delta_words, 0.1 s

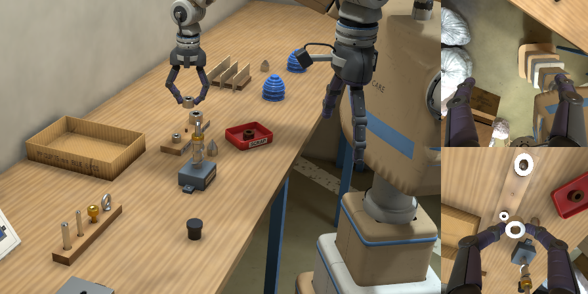R -70 614 1356, -1 100 0, 100 1 -4, 25, tips 0 -20 145, 0 22 146. L 203 408 792, 0 100 0, -15 0 99, 126, tips 0 75 146, 0 -74 147. Base. Camera 753, 1 49 87, 100 -3 0

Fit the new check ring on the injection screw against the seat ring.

R right 6 up 35 near 37 ccw 8 tipright 1 close 15t500520491i500468485 L right 0 tipaway 0
